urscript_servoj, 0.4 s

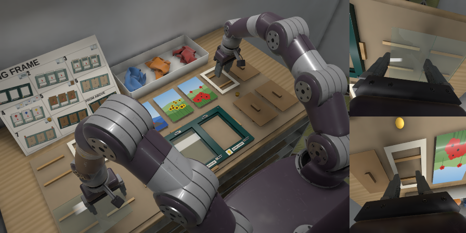R joints 13 48 13 63 2 49 -15, 597 -307 65, 13 0 -99, -1 100 0, 42. L joints 27 32 5 119 1 25 -26, 372 343 44, -1 -1 -100, -2 100 -1, 90. Torso joints 655. Base. Camera -20 348 849, 53 -35 -78, -57 -82 -2
servoj([0.2282, 0.8462, 0.2193, 1.0946, 0.0418, 0.8537, -0.2683]) # right
rq_move(142) # right
servoj([0.4684, 0.5558, 0.0846, 2.0762, 0.0118, 0.4369, -0.4615]) # left
rq_move(12) # left
set_torso([0.655])
set_base([0.000, 0.000, 0.0000])

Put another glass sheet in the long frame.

servoj([0.2242, 0.8459, 0.2188, 1.0944, 0.0380, 0.8543, -0.2621]) # right
servoj([0.5402, 0.4948, 0.0214, 2.0270, -0.0126, 0.6057, -0.5122]) # left
rq_move(21) # left
set_base([0.000, 0.000, 0.0006])
